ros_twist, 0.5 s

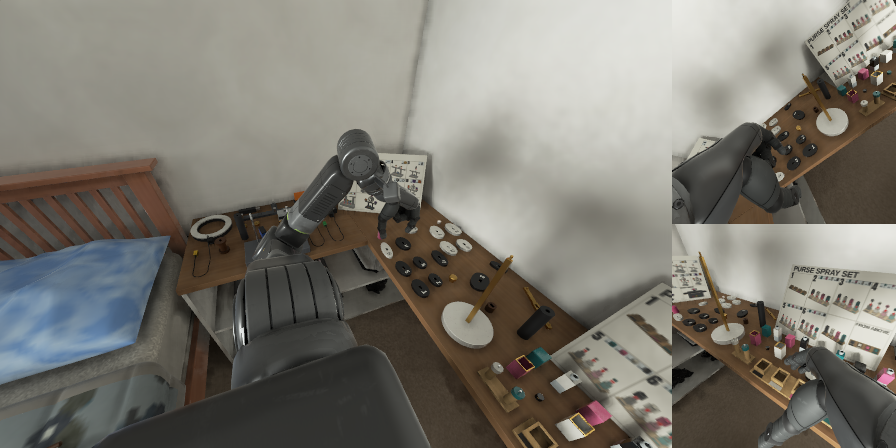R 380 -100 910, -18 55 -82, 95 31 0, 96, tips 15 -12 123, 21 106 124, 4 106 125, -13 107 122, -28 104 102. L 282 427 1098, 0 0 -100, -100 0 0, 33, tips 15 -14 124, 15 -80 125, 6 -43 75, -10 -40 66, -21 -39 60. Base. Head 72 38. Camera 21 78 1444, 24 75 -62, 95 -31 -1

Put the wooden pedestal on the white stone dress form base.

right_twist: {linear: {x: 0.002, y: 0.002, z: -0.001}, angular: {x: 0.00, y: 0.00, z: 0.00}}
right_gripper: {position: 0.096}
right_thumb: {thumb_x: 0.000, thumb_y: 0.000, thumb_z: 0.000}
right_index: {index_x: 0.000, index_y: 0.000, index_z: 0.000}
right_middle: {middle_x: 0.000, middle_y: 0.000, middle_z: 0.000}
right_ring: {ring_x: 0.000, ring_y: 0.000, ring_z: 0.000}
right_little: {little_x: 0.000, little_y: 0.000, little_z: 0.000}
left_twist: {linear: {x: 0.002, y: 0.003, z: -0.002}, angular: {x: 0.00, y: 0.00, z: 0.00}}
left_gripper: {position: 0.033}
left_thumb: {thumb_x: 0.000, thumb_y: 0.000, thumb_z: 0.000}
left_index: {index_x: 0.000, index_y: 0.000, index_z: 0.000}
left_middle: {middle_x: 0.000, middle_y: 0.000, middle_z: 0.000}
left_ring: {ring_x: 0.000, ring_y: 0.000, ring_z: 0.000}
left_little: {little_x: 0.000, little_y: 0.000, little_z: 0.000}
cmd_vel: {linear: {x: 0.025, y: 0.116}, angular: {z: 0.435}}
head: {pan: 0.00, tilt: 0.00}
